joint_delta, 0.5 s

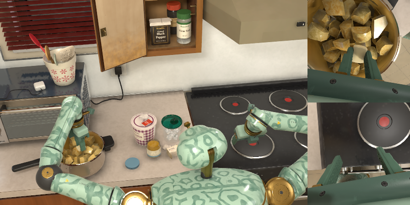R joints 145 62 -89 140 -113 109 37, 417 -214 130, 47 6 -88, 12 -99 0, 73. L joints 145 72 -106 92 161 -144 22, 479 455 121, 0 -1 -100, -84 -55 0, 23. Torso joints 184. Camera -713 206 1175, 81 -4 -59, -8 -100 -4

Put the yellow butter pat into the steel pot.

L487509506512483515491499
